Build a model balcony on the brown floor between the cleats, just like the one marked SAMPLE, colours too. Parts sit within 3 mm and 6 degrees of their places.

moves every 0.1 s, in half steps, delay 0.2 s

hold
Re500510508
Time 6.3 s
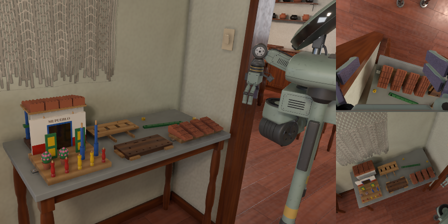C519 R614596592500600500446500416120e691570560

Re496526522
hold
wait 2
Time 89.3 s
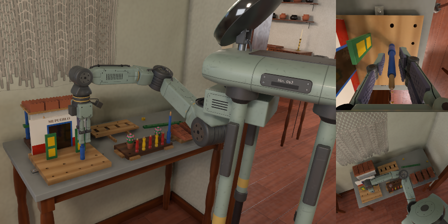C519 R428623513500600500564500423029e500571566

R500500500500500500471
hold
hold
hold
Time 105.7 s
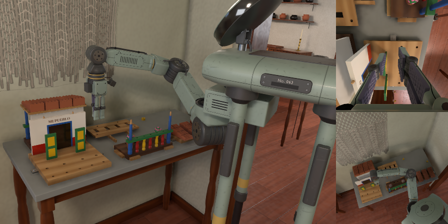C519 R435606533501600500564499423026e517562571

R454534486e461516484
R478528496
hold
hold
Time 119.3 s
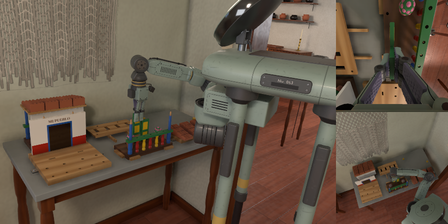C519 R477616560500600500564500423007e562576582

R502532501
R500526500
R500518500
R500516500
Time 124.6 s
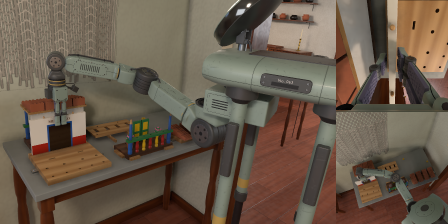C519 R398615532500600500563500423017e485571552

hold
hold
hold
hold
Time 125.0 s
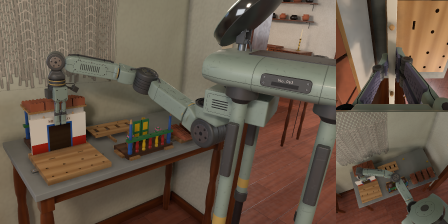C519 R398615532500600500564500423012e485571552

R502482501
R506462502
R524448509
R546450522
R573458537e565472549
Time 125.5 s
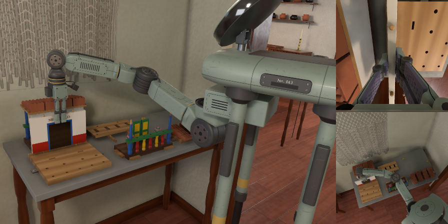C519 R399611532500600500564500423012e485570551

R589466544e583474558
R599474547e592480561
R602480550e595488558
R602484550e595492552
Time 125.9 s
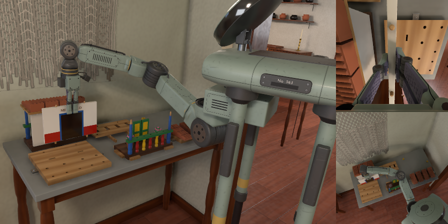C519 R412603539499600501564501423012e497565560

R604488550e599496547
R602490550e597498540
R603494552e602502535
R600496549e600506528
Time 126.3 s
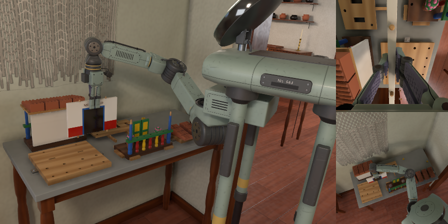C519 R433599549499600501564501423012e517563572

R605498548e604510523
R608502545e605516519
R607508541e605520513
R597516531e596522508
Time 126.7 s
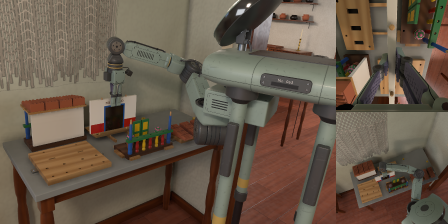C519 R454599559499600501563501423012e539564578

R589522523e589526504
R564524509e562522502
R540522499e537518501
R518512497e516508501
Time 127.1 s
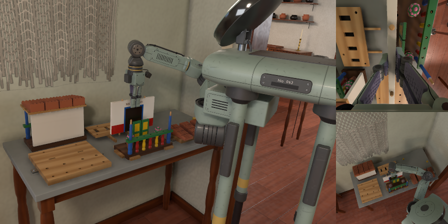C519 R474602566499600501563501423012e559568580

Re504502499
hold
hold
R500512500
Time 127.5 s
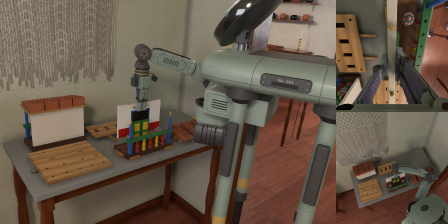C519 R479605566500600500564500423012e565571580

R500526500
R500530500
R500522500
R500514500
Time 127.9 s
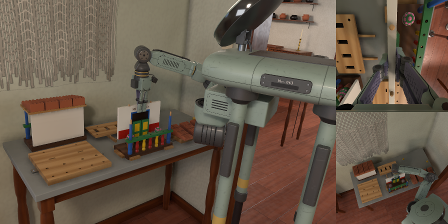C519 R480607566500600500563500423012e565572581

R500512500
R500516500e504504501
R501520498e506502500
R501514498e504504501
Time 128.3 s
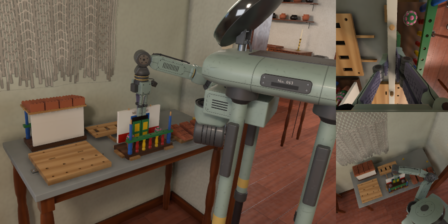C519 R479612566500600500563500423012e565575581

R500504500e498504501
Re500500500
hold
R500500500500500500510
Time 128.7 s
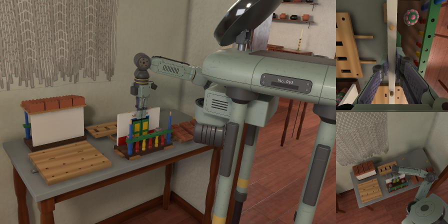C519 R479615566500600500564500423012e566576582

R500500500500500500508
hold
hold
R500496500
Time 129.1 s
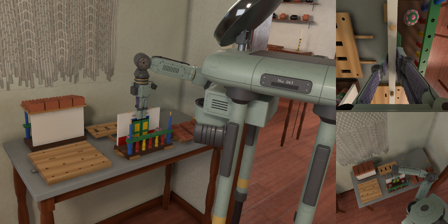C519 R479615566500600500564500423019e566575582

R500476500
R501452502
R500434506500502500500
R500434513500506500519e493464489
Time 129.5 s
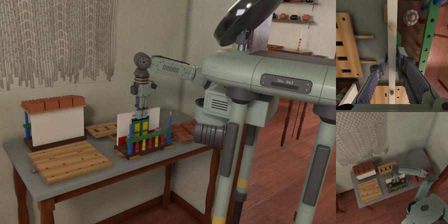C519 R479614566500600500564500423020e566575581

R500450534500516500500e499470489
R500472554500528500500e502480492
R499494571500536500500e503492497
R499506579500538500500e502496499
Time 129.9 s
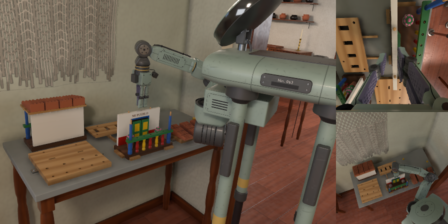C519 R479600569500600500559500420026e564568580

R501518580500540500500e502504501
R500524575502540501500e499506502
R499530573502540501500e497508503
R498532575502540501500e496512505
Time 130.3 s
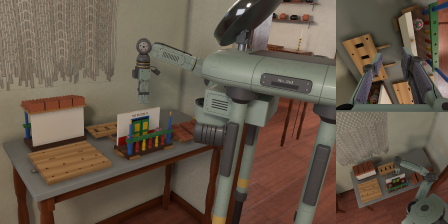C519 R479601585500600499536499407039e565568579

R501536573500540500500e492512506
R501538573502540501500e492512506
R499540571502540501500e489514507
R498540568502540501500e485516508
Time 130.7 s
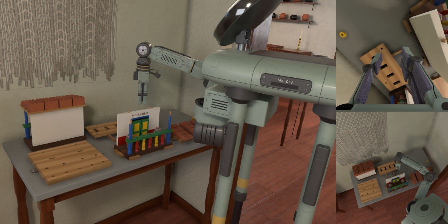C519 R479607600500600499508499400039e564570580

R499542566502538501500e483516507
R500542569502540501500
R500542569502540501500
R500544569500540500500
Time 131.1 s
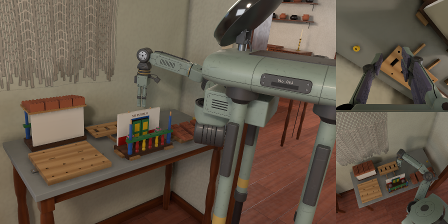C519 R479615614500600500480500402039e561573582

R498546568500540500500
R499546566502538501500
R499546565502540501500e471520506
R499546565502540501500e465520506
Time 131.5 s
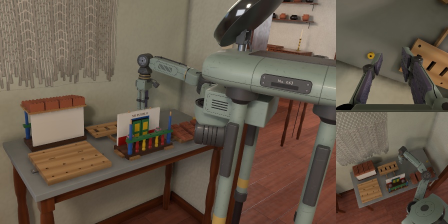C519 R479624629500600499453499412039e555578584

R499548558502538501500e463518505
R500548550502532499500e465524504
R498540535502520501500e476522503
R497534522502510501500
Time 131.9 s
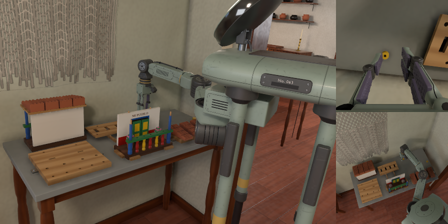C519 R479634642500600499430499429039e548583585

R499520510
hold
hold
hold
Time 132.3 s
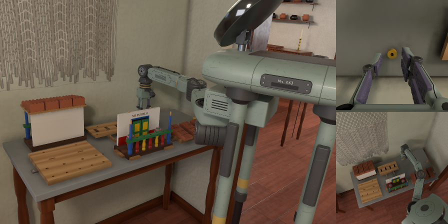C519 R479641647500600500423500436039e544587585

R499510502
R499520502
R500532500
R500532500
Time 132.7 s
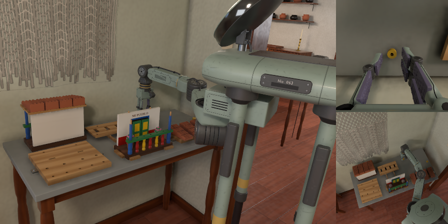C519 R479641647500600500423500436039e544587585

R500522500
hold
hold
R500500500500500500461
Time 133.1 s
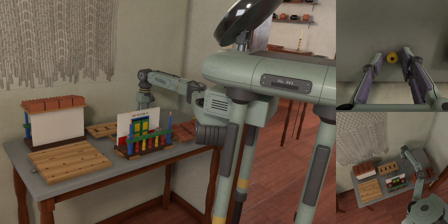C519 R479647648500600500423500436039e545590586

hold
hold
hold
hold
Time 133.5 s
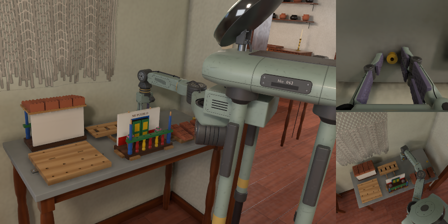C519 R479647648500600500423500436033e545590586

hold
hold
hold
hold
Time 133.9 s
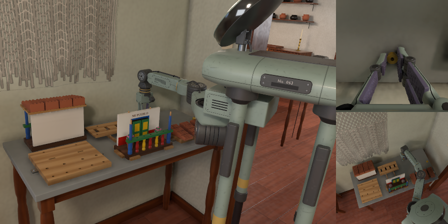C519 R479647648500600500423500436020e545590586

hold
R502476492
R508452481
R519432458e550458494
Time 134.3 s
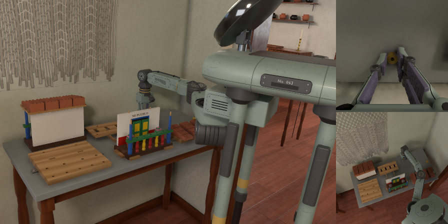C519 R479647648500600500423500436019e545590586

R529432438e569456492
R533432426e575456487
R534434421e572462484
R537434417e569460479
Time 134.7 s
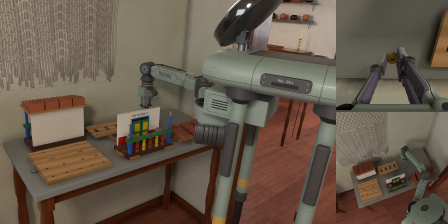C519 R483634638500600501423501436019e554583585

R537436417e563462477
R536436415e560462474
R536438415e556464473
R539442413e555466471
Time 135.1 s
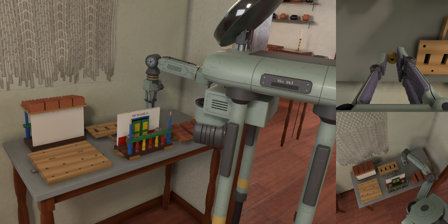C519 R491621621500600501423501436019e569575581

R539444413e554468468
R539446412e552470466
R537448411e548472466
R538452407e548478466
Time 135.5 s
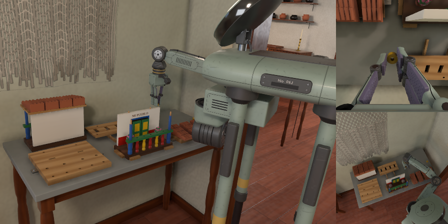C519 R498609604500600501423501436019e581567575

R542456404e546492472
R542464404e544496472
R541470406e543492469
R537484413e541494468
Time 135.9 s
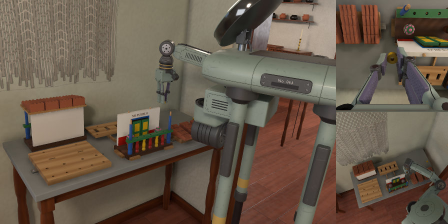C519 R507599584500600501423501436019e591563568

R534498422e537500474
R522514448e526506483
R511520472
R503516489
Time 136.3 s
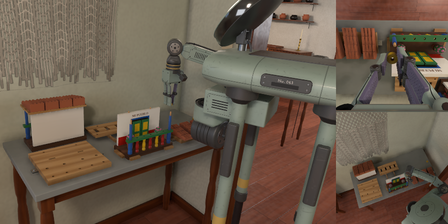C519 R514597568500600501423501436019e600562561

hold
hold
hold
R500510500
R500520500
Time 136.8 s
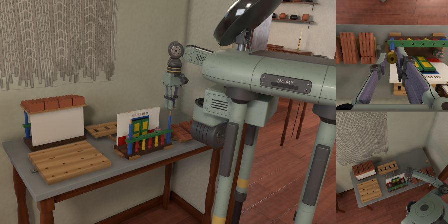C519 R515600565500600500423500436019e602563560

R500520500
R500516500
R501518498
R501524498
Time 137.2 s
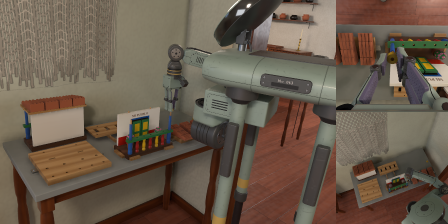C519 R515602565500600500423500436019e602565561

R500524500
R499518502
R500510500
hold
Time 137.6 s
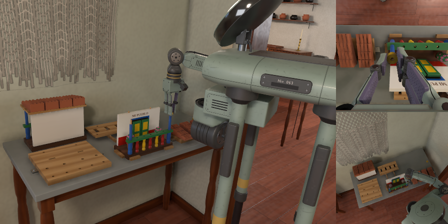C519 R515606565500600500423500436019e603567561

hold
R500500500500500500510
R500500500500500500509
hold
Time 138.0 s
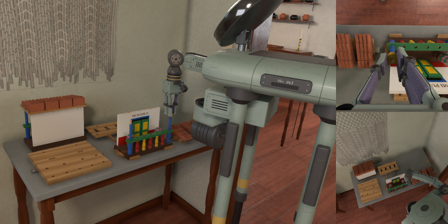C519 R515608565500600500423500436019e603568562

hold
hold
hold
R500486500
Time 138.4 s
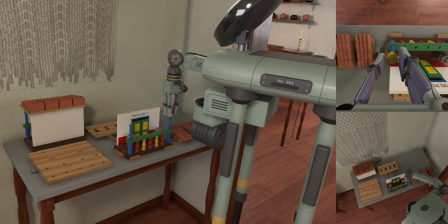C519 R515608565500600500423500436028e603568562

R500462500e495480494
R505448512e494476492
R514454531e498486493
R524474558500500500511e507508498
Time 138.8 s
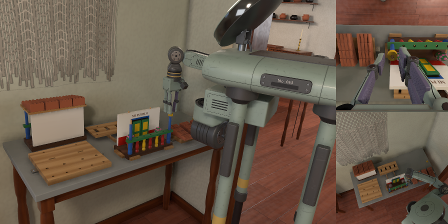C519 R515603565500600500423500436028e603566561

R533494585e512522502
R540512602e515524500
R545524608e516506490
R545530606e513504491
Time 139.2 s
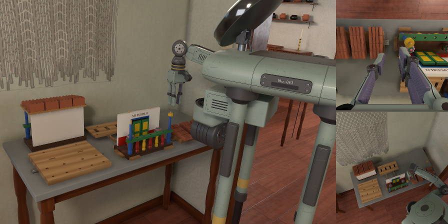C519 R521599579500600500423500436028e604566560

R545534606e506516502
R543540607e500528513
R542542604e495530517
R542544604e492528519
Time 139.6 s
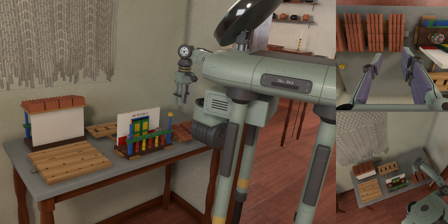C519 R530605601500600499423499436039e606569560

R542546603e487528521
R540546602e485528523
R542550603e479532527
R542552603e475526526
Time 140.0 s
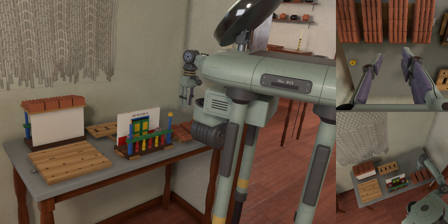C519 R538614622500600499423499436039e604575564

R541554600
R539556599
R538558597
R535558590e453526532
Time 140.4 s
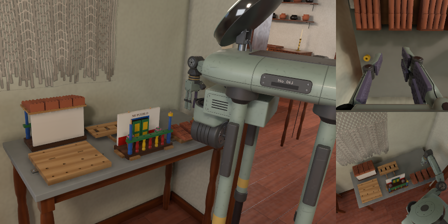C519 R547624643500600499423499436039e599581570

R532558581e451524529
R523554561e459524525
R512542537e477522514
R505528518e493512504
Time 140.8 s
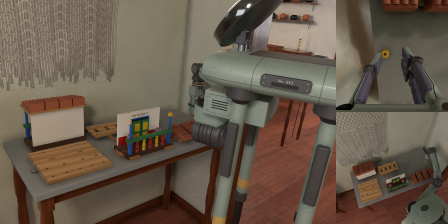C519 R554636660500600499423499436039e589587577

R502512509
hold
hold
hold
